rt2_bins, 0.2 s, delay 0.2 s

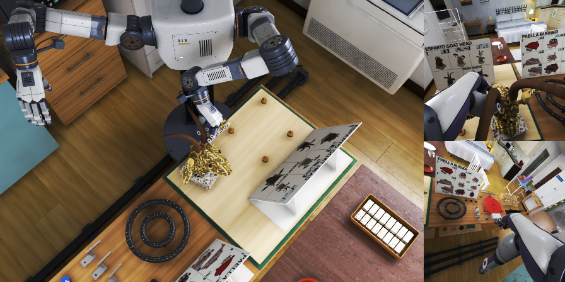R 416 -467 520, 0 0 -100, 100 0 0, 96, tips 15 -12 123, 21 106 124, 4 106 125, -13 107 122, -28 104 102. L 446 0 247, 41 -28 -87, -60 -80 -2, 4, tips 16 -32 124, 16 -58 125, 6 -45 63, -10 -42 56, -22 -42 51. Base. Camera 1119 -24 1636, -43 3 -90, 10 99 -1

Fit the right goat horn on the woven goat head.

0 128 128 128 128 128 128 0 128 128 128 128 128 128 128 128 128 128 128 128 128 128 128 128 129 126 128 128 128 255 128 128 128 128 128 128 128 128 128 128 128 128 128 128 128 128 128 128
